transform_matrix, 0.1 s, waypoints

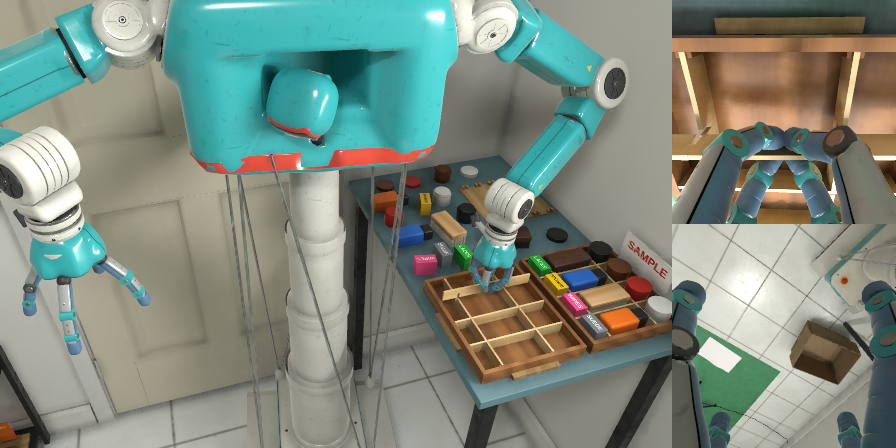R 354 -333 328, 0 0 -100, 0 100 0, 126, tips 0 -73 123, 72 0 123, 0 72 123, -72 0 123. L 108 347 47, 1 -4 -100, -82 58 -3, 4, tips 0 8 122, 8 0 123, 0 -9 123, -9 0 123. Base. Camera 918 -69 864, -79 10 -61, 12 99 0
right matrix: -1.000 -0.005 -0.004 0.354 -0.005 1.000 -0.003 -0.333 0.004 -0.003 -1.000 0.328; gripper: 0.126; thumb: 0.000 -0.073 0.123; index: 0.072 0.000 0.123; middle: 0.000 0.072 0.123; ring: -0.072 0.000 0.123
left matrix: -0.576 -0.817 0.010 0.108 -0.817 0.575 -0.042 0.347 0.029 -0.032 -0.999 0.047; gripper: 0.004; thumb: 0.000 0.008 0.122; index: 0.008 0.000 0.123; middle: 0.000 -0.009 0.123; ring: -0.009 0.000 0.123
base: 0.000 0.000 0.000

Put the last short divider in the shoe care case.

right matrix: -1.000 0.000 -0.001 0.354 0.000 1.000 0.000 -0.333 0.001 0.000 -1.000 0.328
left matrix: -0.577 -0.817 0.010 0.107 -0.817 0.576 -0.043 0.348 0.029 -0.033 -0.999 0.045; gripper: 0.000; thumb: 0.000 0.000 0.118; index: -0.008 -0.001 0.113; middle: -0.001 0.008 0.113; ring: 0.008 -0.001 0.113
